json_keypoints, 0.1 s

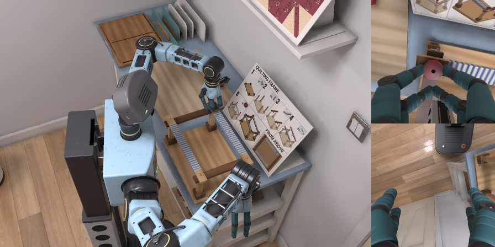R 360 -250 1138, 0 0 -100, 0 100 0, 112, tips 19 -66 131, 19 66 131, -19 66 131, -19 -66 131. L 376 335 1006, 0 0 -100, 47 -88 0, 23, tips 19 20 130, 19 -19 130, -19 -5 125, -19 5 125. Base. Camera 123 -807 2259, 8 64 -76, 99 -11 1
{"right": {"points": [360.5, -249.9, 1257.5, 360.3, -315.7, 1137.5, 360.2, -184.0, 1137.6], "thumb": [18.6, -65.9, 131.2], "index": [18.6, 65.7, 131.2], "middle": [-18.6, 65.7, 131.2], "ring": [-18.6, -65.7, 131.2]}, "left": {"points": [376.6, 334.7, 1125.7, 386.2, 315.9, 1005.7, 366.2, 353.5, 1005.7], "thumb": [18.6, 19.6, 130.0], "index": [18.6, -19.2, 130.4], "middle": [-18.6, -5.2, 125.0], "ring": [-18.6, 4.5, 125.1]}, "base": [0.0, 0.0, 0.000]}

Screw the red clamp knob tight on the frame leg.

{"right": {"points": [360.2, -250.3, 1257.5, 360.0, -316.1, 1137.5, 359.9, -184.4, 1137.6]}, "left": {"points": [373.8, 343.4, 1126.1, 374.1, 329.6, 1006.1, 374.4, 357.0, 1006.1], "thumb": [18.5, -7.4, 116.0], "index": [18.6, 20.8, 105.4], "middle": [-18.6, 17.7, 109.1], "ring": [-18.6, -17.9, 109.1]}, "base": [-0.1, 0.1, 0.000]}
